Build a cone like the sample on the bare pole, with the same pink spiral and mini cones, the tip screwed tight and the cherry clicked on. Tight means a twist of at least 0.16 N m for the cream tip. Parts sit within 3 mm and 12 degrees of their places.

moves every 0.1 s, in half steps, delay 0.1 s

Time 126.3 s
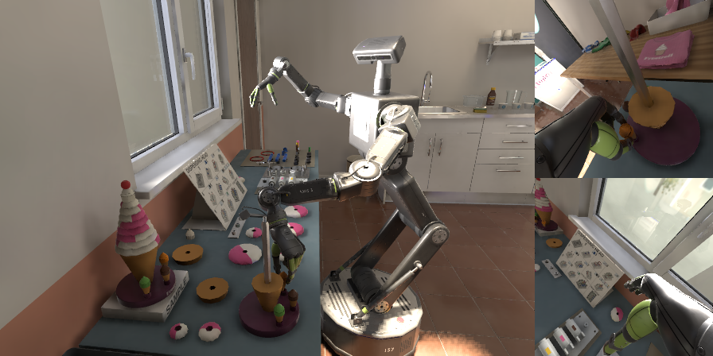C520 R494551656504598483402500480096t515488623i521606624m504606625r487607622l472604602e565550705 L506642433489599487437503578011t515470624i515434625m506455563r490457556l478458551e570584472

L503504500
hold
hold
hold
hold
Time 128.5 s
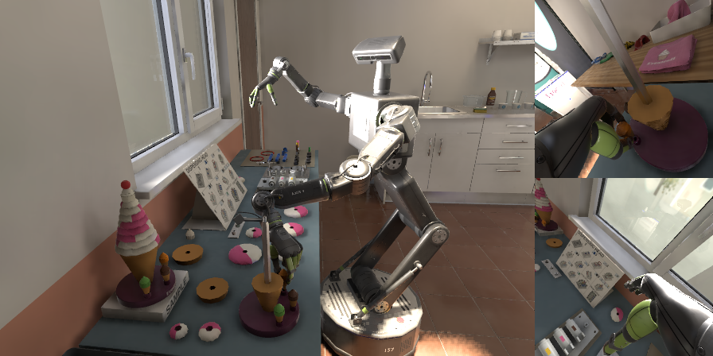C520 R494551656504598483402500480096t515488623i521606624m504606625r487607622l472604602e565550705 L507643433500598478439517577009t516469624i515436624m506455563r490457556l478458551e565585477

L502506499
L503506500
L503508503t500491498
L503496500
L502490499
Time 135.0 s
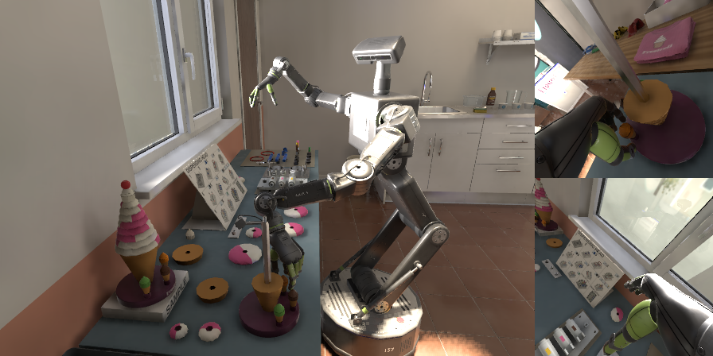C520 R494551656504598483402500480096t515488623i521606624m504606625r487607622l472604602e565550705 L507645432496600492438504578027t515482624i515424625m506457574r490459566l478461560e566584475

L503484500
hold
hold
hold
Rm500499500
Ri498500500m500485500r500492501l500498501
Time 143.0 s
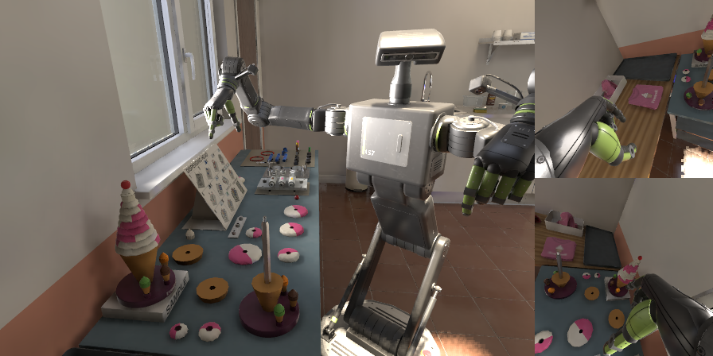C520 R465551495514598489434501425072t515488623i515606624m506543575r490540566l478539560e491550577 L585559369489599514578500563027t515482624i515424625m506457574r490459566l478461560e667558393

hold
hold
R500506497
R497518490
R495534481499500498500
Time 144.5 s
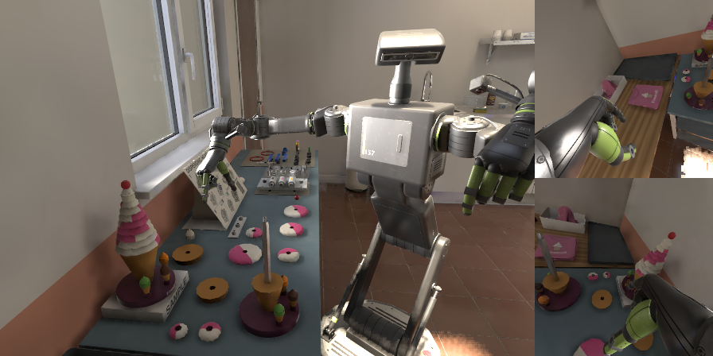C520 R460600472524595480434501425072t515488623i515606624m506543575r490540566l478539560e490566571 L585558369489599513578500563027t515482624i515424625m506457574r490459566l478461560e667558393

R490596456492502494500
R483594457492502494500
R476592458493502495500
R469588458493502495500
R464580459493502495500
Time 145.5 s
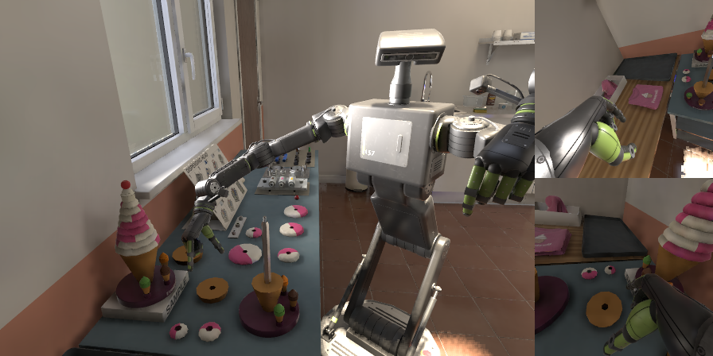C520 R449640452532590471433500426072t515488623i515606624m506543575r490540566l478539560e492586546 L585558369489599513578500563027t515482624i515424625m506457574r490459566l478461560e668558393

R500502500
hold
hold
hold
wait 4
R505500496
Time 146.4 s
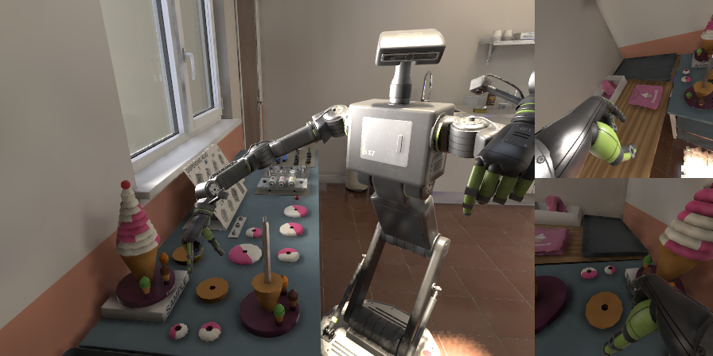C520 R449640452532590471433500426072t515488623i515606624m506543575r490540566l478539560e492586546 L585558369489599513578500563027t515482624i515424625m506457574r490459566l478461560e667558393

R508504491
R513512481
R518520472e504504473
R520530468
R519534469
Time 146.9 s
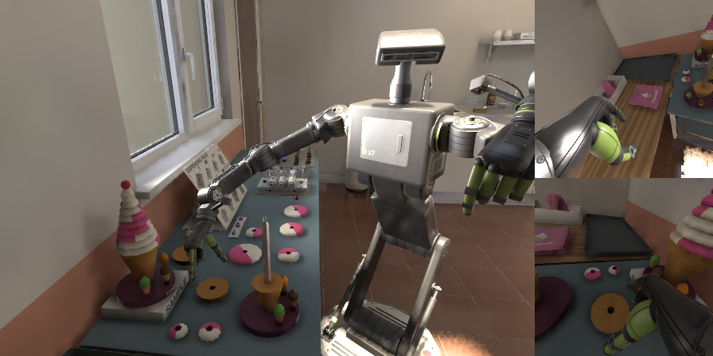C520 R452644447532590471433500426072t515488623i515606624m506543575r490540566l478539560e492587542 L585558369489599513578500563027t515482624i515424625m506457574r490459566l478461560e667558393

R515536480
R507532489
R503526497
R503522500
R501516502
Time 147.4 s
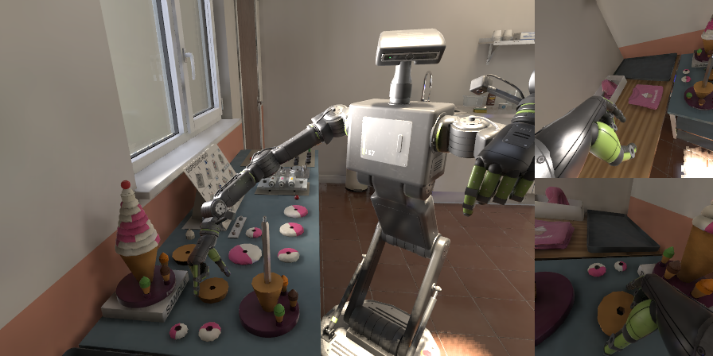C520 R454653442532590471433500426072t515488623i515606624m506543575r490540566l478539560e495591536 L585558369489599513578500563027t515482624i515424625m506457574r490459566l478461560e668558393

R501510502
R500504503
hold
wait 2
Rt500505501i500496501
hold
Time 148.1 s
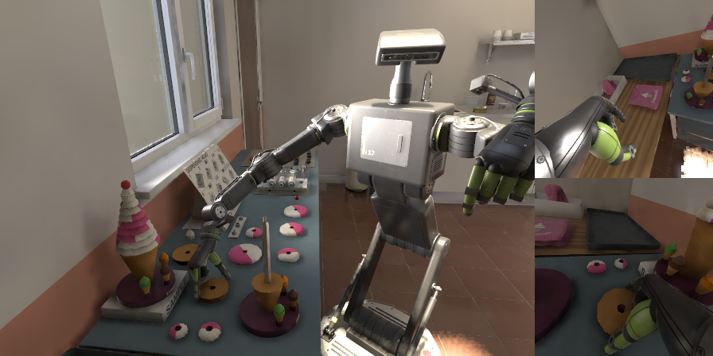C520 R454656442532590471433500426071t515488623i515605624m506543575r490540566l478539560e496592534 L585558369489599513578500563027t515482624i515424625m506457574r490459566l478461560e668558393

Rt500507501i500495501
Rt500507501i500492501
Rt500503501i500497501
Rt500507502i500492502m500500499r500501499
Rt500513502i500487502m500500497r500500497l501500497
Rt500517502i500483502
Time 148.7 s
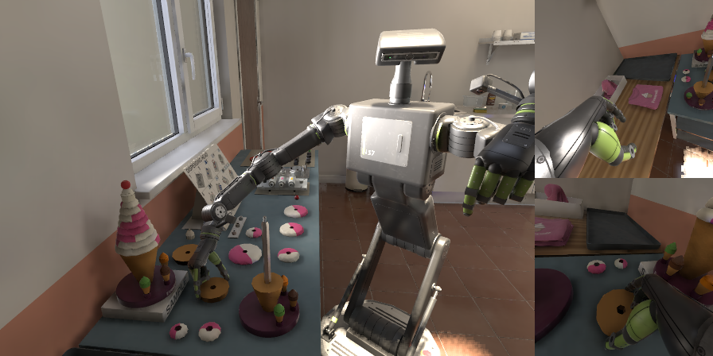C520 R454656442532590471433500426063t515494625i515600625m506543574r490540566l478539559e496592534 L585558369489599513578500563027t515482624i515424625m506457574r490459566l478461560e668558393

Rt500517502m500500497r500500497
Rm500500497r500500497l501501498
Rm500500497r500500497l501501498
Rm500500497r500500497l500501498
hold
R501492502m500500497r500501497l500500498
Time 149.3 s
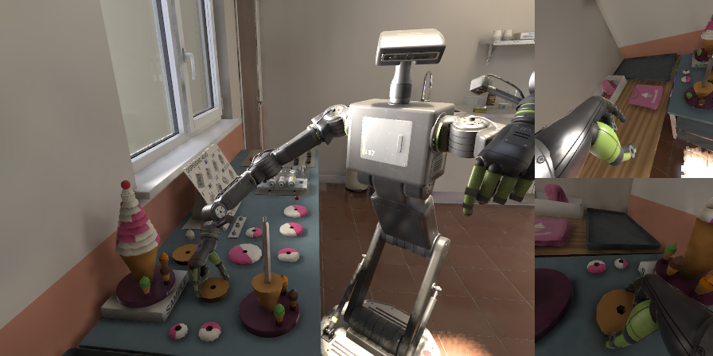C520 R454656442532590471433500426062t515494624i515599625m506543568r490540561l479540555e496592534 L585558369489599513578500563027t515482624i515424625m506457574r490459566l478461560e668558393

R503484503
R504470502m500500497r500501498l500501498
R507454499500502500500
R513434497500506500500m500501498r500501498l500501498
R522418495499510498500
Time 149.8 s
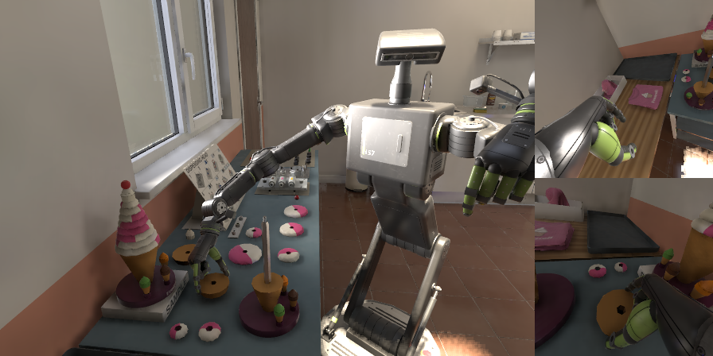C520 R455650442531590471433500426062t515494624i515599625m506543564r490541558l478541552e495590537 L585558369489599513578500563027t515482624i515424625m506457574r490459566l478461560e668558393

R528408493499514498500
R535404492502518499500m500501499r499502499e481456521
R536400494502520499500e483456514
R535400495500520497500e488466507
R534400498500518497500e490466503
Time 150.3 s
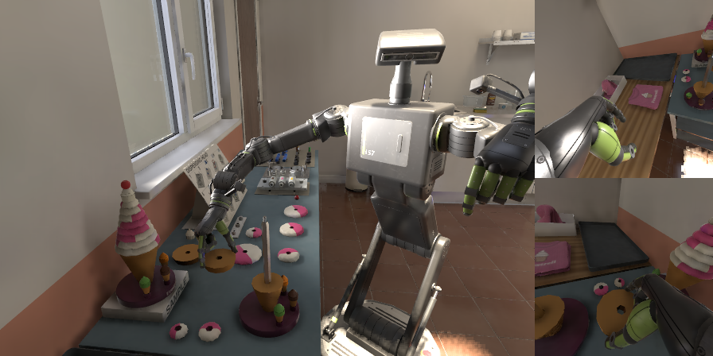C520 R462626439526591467422500437063t515494624i515599625m506545563r490543555l478542551e489579545 L585558369489599513578500563027t515482624i515424625m506457574r490459566l478461560e668558393

R533400499499518498500e490464498
R534400498500520500500
R539404494502520499500
R544408487502518499500
R546414483502516499500
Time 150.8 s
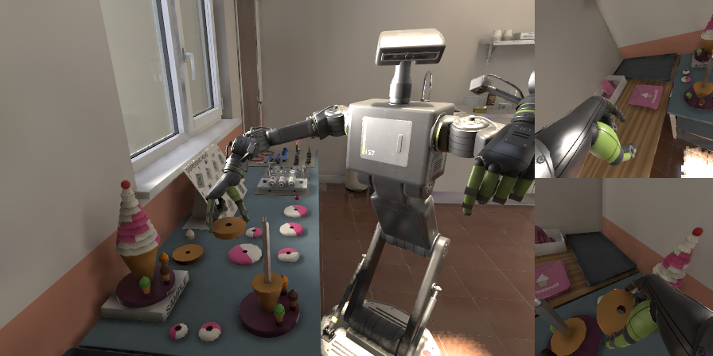C520 R472596437519590462411500455063t515494624i515599625m506545563r490543555l478542551e487568541 L585558369489599513578500563027t515482624i515424625m506457574r490459566l478461560e668558393

R543422483500512500500
R533436486500506500500
R524454491e501476476
R513472497500502497500e500480487
R506484501
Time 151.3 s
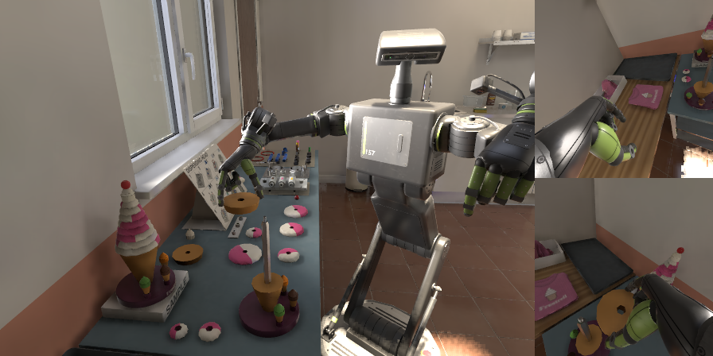C520 R480580433516590460407500462063t515494624i515599625m506545563r490543555l478542551e487562534 L585558369489599513578500563027t515482624i515424625m506457574r490459566l478461560e668557393

R503494503500500500500
R501494502
hold
hold
hold
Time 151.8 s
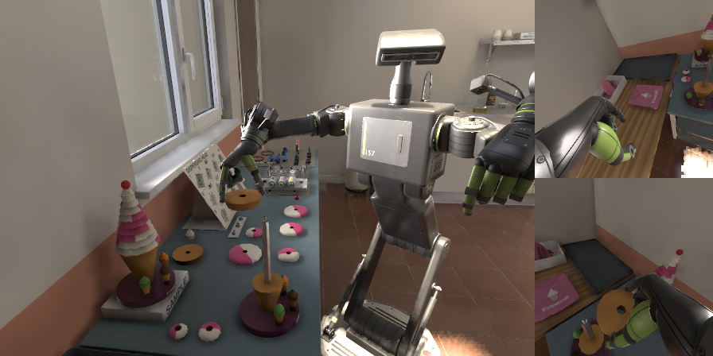C520 R481578432516590460407500463063t515494624i515599625m506545563r490543555l478542551e487560533 L585558369489599513578500563027t515482624i515424625m506457574r490459566l478461560e667558393

R501498504
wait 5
R499500506
hold
R500498503
hold
hold
R504496499
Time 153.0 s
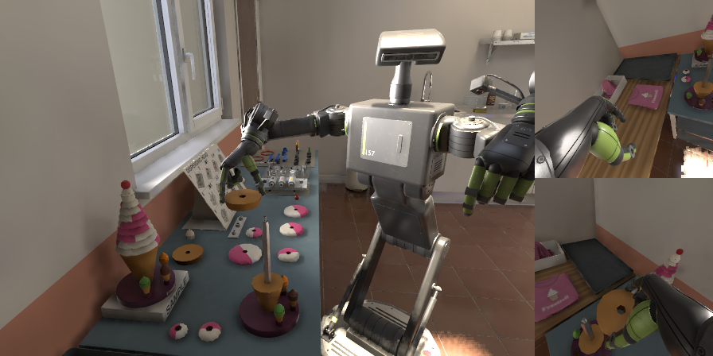C520 R481578432516590460407500463063t515494624i515599625m506545563r490543555l478542551e487561533 L585558369489599513578500563027t515482624i515424625m506457574r490459566l478461560e667558393

R511498494
R521498485500498500500
R531498477498498501500
R539498468498498501500
R543498465
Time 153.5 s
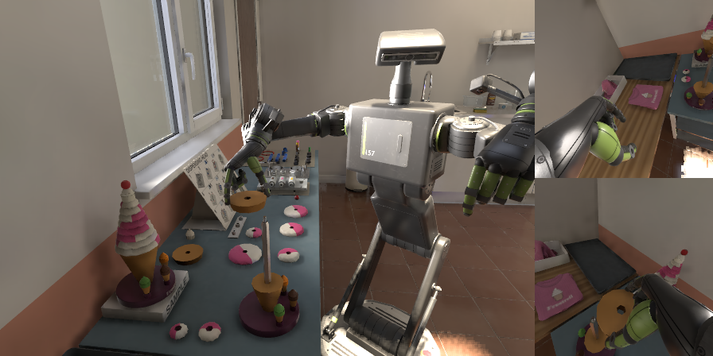C520 R485578429516590460408500462063t515494624i515599625m506545563r490543555l478542551e488561529 L585558369489599513578500563027t515482624i515424625m506457574r490459566l478461560e667558393

R538498471498498501500
R529500479
R518506488
R509512495
R501516502
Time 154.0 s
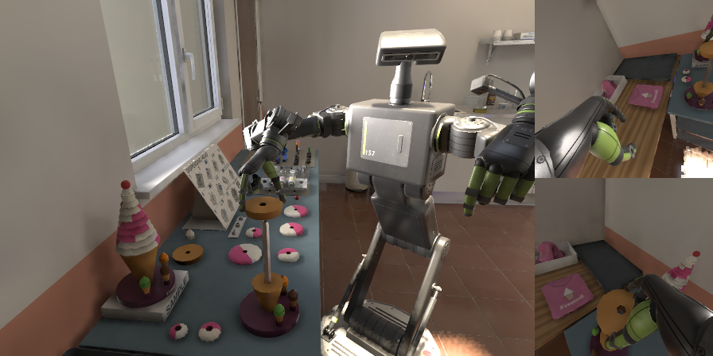C520 R494579421516590460408499460063t515494624i515599625m506545563r490543555l478542551e490561521 L585558369489599513578500563027t515482624i515424625m506457574r490459566l478461560e667558393

R501518504
R500518503
R500518503
R500520503e500504503
R500524503
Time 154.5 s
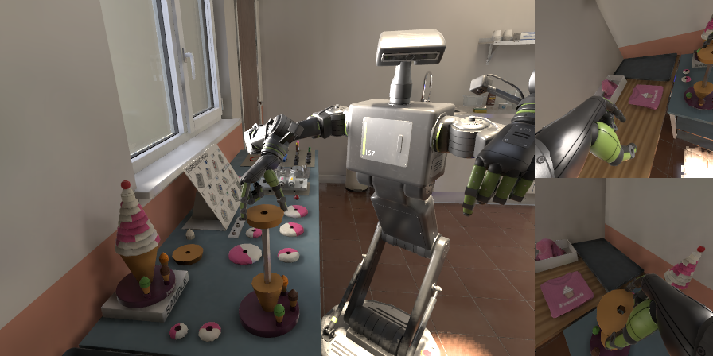C520 R495585420516590460408499461063t515494624i515599625m506545563r490543555l478542551e490564521 L585558369489599513578500563027t515482624i515424625m506457574r490459566l478461560e667558393

R500532503
R500546503
R500560503
R498570504
R498578504
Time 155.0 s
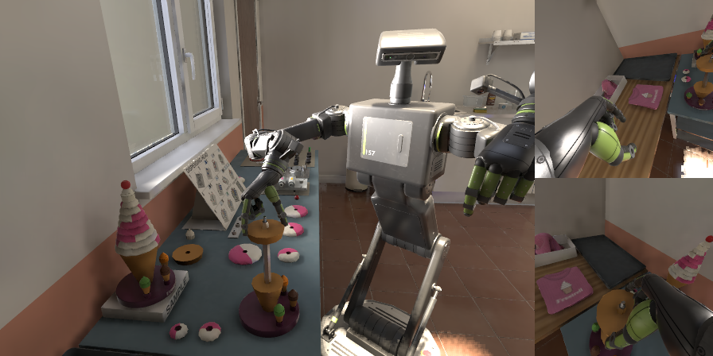C520 R495597420516590460408499460063t515494624i515599625m506545563r490543555l478542551e491570523 L585558369489599513578500563027t515482624i515424625m506457574r490459566l478461560e667558393

R500580503e508536506
R500580503e508532504
R498574504t499516502
R500564503
R498552501
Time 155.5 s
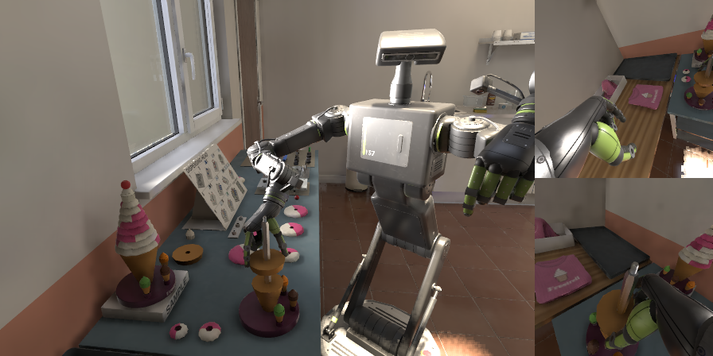C520 R495621420516590460408499460063t515494624i515599625m506545563r490543555l478542551e494582525 L585558369489599513578500563027t515482624i515424625m506457574r490459566l478461560e667558393

R498538504
R498524504
R500514503
R498508501
hold
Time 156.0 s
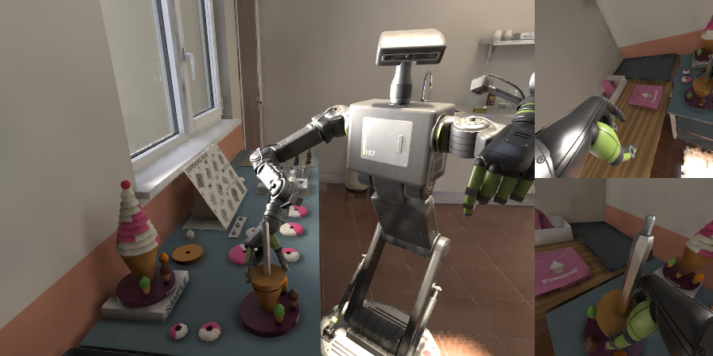C520 R495629420516590460408499460063t514494624i515598625m506545563r490543555l478542551e495586525 L585558369489599513578500563027t515482624i515424625m506457574r490459566l478461560e667558393

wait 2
R498500504t500509502i500493502
Rt500501500i500501500
Rt500498500i500502500
Rt500497499i500504499
R500500503t500496499i500507498m500499503r500499502l500499501
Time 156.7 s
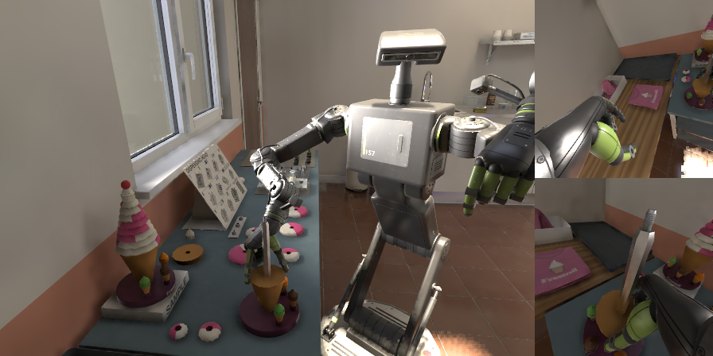C520 R495630420516590460408499460067t515491624i515600625m506545563r490543555l478542551e495586526 L585558369489599513578500563027t515482624i515424625m506457574r490459566l478461560e667558393

Rt500497499i500505499m500499507r501496503l501497503
Rm500498507r500499505l501498505
Rm500499507r500499504
R504496502m500500505r500500506l500500502
Rl500501503
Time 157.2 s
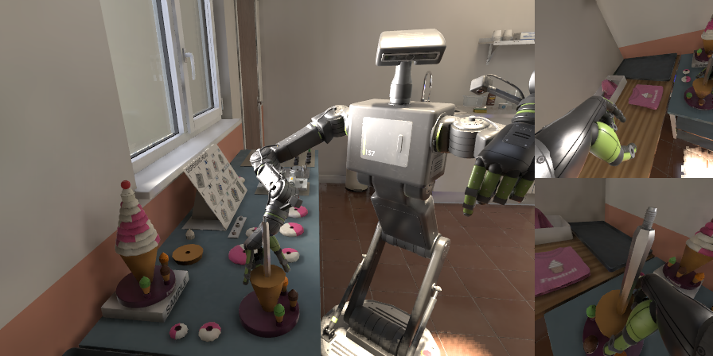C520 R495630420516590460408499460071t515487623i515604624m506543572r490541561l479539555e495586526 L585558369489599513578500563027t515482624i515424625m506457574r490459566l478461560e667558393

Rt500501500r500500504
Rm500500501l500500503
hold
hold
R499490506
R495480512
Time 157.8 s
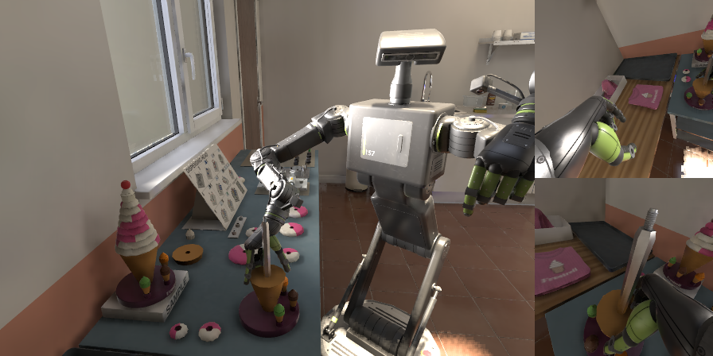C520 R495630420516590460408499460070t515488623i515604624m506543574r490540566l478539559e495586525 L585558369489599513578500563027t515482624i515424625m506457574r490459566l478461560e667558393

R487466526e485478520
R479456538500502500500
R466458556501506502500
R455464571501508502500
R444474580503512500500
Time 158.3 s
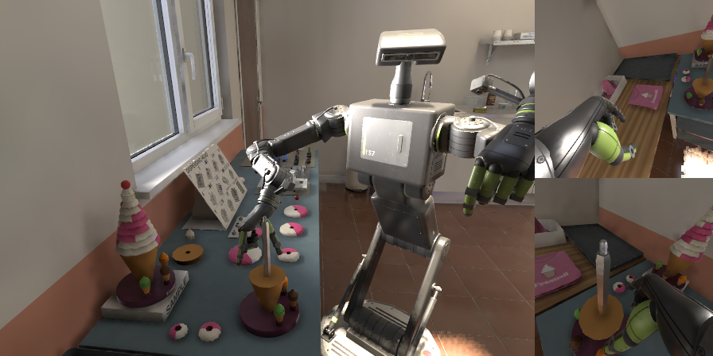C520 R489620430514590460407498463071t515488623i515604624m506543574r490540566l478539559e491581533 L585558369489599513578500563027t515482624i515424625m506457574r490459566l478461560e667558393

R438488585503514500500e487476573
R437500588503514500500
R434504587504514502500
R434512587504514502500
R434514587501514502500
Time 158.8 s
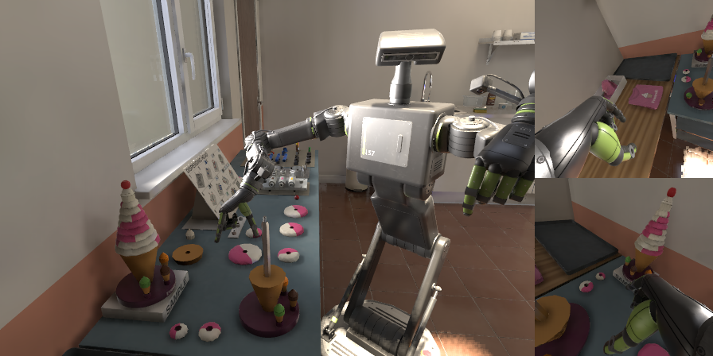C520 R471619453508592461403498476071t515488623i515604624m506543574r490540566l478539559e489576554 L585558369489599513578500563027t515482624i515424625m506457574r490459566l478461560e667558393

R434518587503514500500
R435522584504514502500e510484556
R434524580503516503500e509480549
R432526581501516502500e512488547
R432528581503514500500e512494537
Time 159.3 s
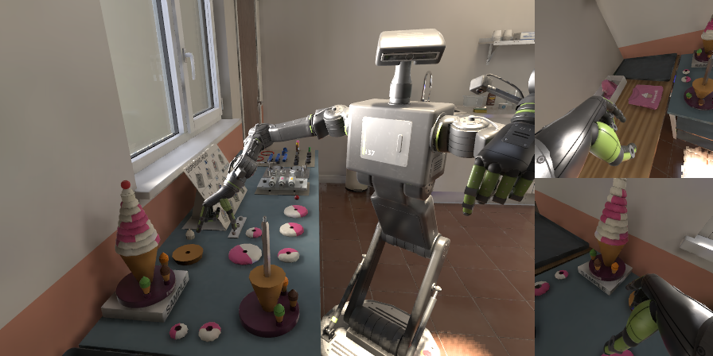C520 R451626479501593462400497491071t515488623i515604624m506543574r490540566l478539559e492572574 L585558369489599513578500563027t515482624i515424625m506457574r490459566l478461560e667558393

R432530579503514500500e510494528
R435534572503514500500
R438538563504514502500
R447538543503510503500
R461538524501506502500
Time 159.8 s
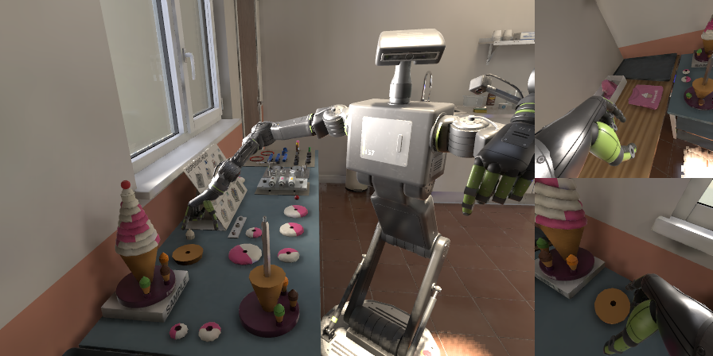C520 R434635496496594466400497502071t515488623i515604624m506543574r490540566l478539559e494572579 L585558369489599513578500563027t515482624i515424625m506457574r490459566l478461560e667558393

R478530511
R491518502
R497506497
R500502500
hold
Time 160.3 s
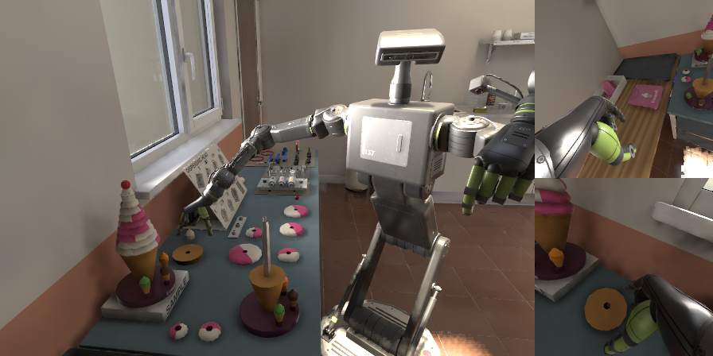C520 R429642497496594466400497503071t515488623i515604624m506543574r490540566l478539559e494575576 L585558369489599513578500563027t515482624i515424625m506457574r490459566l478461560e667558393

R501498502
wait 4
Rt500497500i501505498m500501504r500500501
Rt500490496i502513495m499510522r500499510l501499504
Rt500483490i504519489m497542539r497520539l500504526
Rt501481487i505522485m498573531r496561546l495535545
Rt500486488m499570511r497587524l490576527
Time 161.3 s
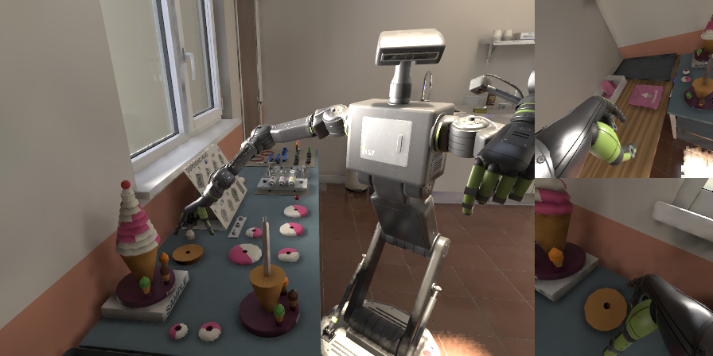C520 R429642497496594466400496503096t515474616i519619617m505567609r489548595l480539577e494575576 L585558369489599513578500563027t515482624i515424625m506457574r490459566l478461560e667558393

Rt504492492i502508492r500563502l491579495
Rt501497496m500519493r502527492l496548479
Rt499499498m500509496r501512493l500516486
Rt497503503i500495504m500499503r500500502l503498502
R499500496t499511510i500488510m500489510r500492508l503493508
